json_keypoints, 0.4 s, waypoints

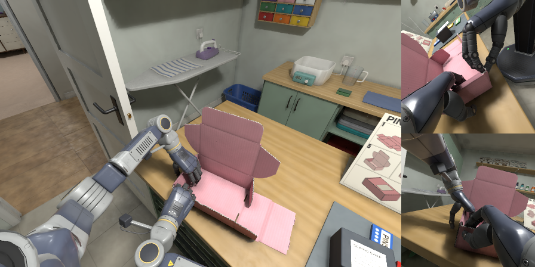R 448 187 916, 69 23 -69, 72 -36 60, 0, tips 17 40 123, 21 52 124, 4 53 123, -13 52 122, -27 58 109. L 530 188 879, 1 5 -100, 30 95 5, 43, tips 16 -22 124, 21 -80 125, 4 -80 125, -13 -80 122, -27 -77 109. Base. Head 14 40. Camera 115 22 1488, 74 18 -65, 24 -97 0
{"right": {"points": [365.9, 160.0, 998.6, 441.1, 190.9, 909.7, 455.5, 183.7, 921.6], "thumb": [17.0, 40.1, 122.7], "index": [21.2, 52.2, 123.9], "middle": [4.4, 53.1, 123.5], "ring": [-13.1, 52.3, 122.2], "little": [-27.4, 57.6, 109.3]}, "left": {"points": [527.8, 182.5, 998.7, 538.8, 218.3, 880.4, 520.2, 158.6, 877.2], "thumb": [15.5, -22.3, 124.1], "index": [21.3, -79.8, 125.5], "middle": [3.8, -80.2, 125.4], "ring": [-12.7, -80.1, 121.8], "little": [-27.0, -77.5, 109.2]}, "base": [0.0, 0.0, 0.000], "head": [0.244, 0.702]}

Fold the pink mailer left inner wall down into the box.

{"right": {"points": [366.8, 159.0, 993.9, 442.6, 187.8, 904.9, 456.8, 180.3, 916.8], "thumb": [15.0, 63.2, 112.7], "index": [18.8, 29.1, 110.7], "middle": [4.9, 48.0, 120.4], "ring": [-11.8, 47.4, 119.8], "little": [-28.0, 54.3, 108.5]}, "left": {"points": [526.7, 180.4, 996.8, 533.3, 201.9, 876.8, 520.1, 159.3, 876.7], "thumb": [15.6, -32.8, 122.2], "index": [20.3, -69.4, 124.9], "middle": [3.8, -73.1, 124.3], "ring": [-12.7, -77.0, 121.9], "little": [-27.2, -73.1, 109.2]}, "base": [0.0, -0.1, 0.000]}
